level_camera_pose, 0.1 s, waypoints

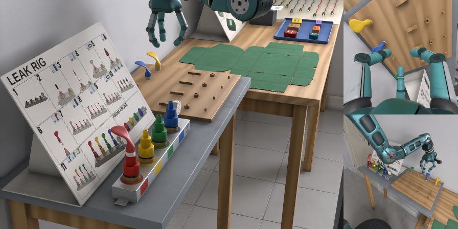R -21 462 1484, 0 100 -1, 24 -1 -97, 50, tips 0 -33 152, 29 17 152, -29 17 152. Base. Camera 605, 0 43 90, 100 0 0
R495616621500600499524499403050t500500500i500500500m500500500 B500500500

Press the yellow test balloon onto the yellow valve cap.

R494615629500600500525500403050 B501500500
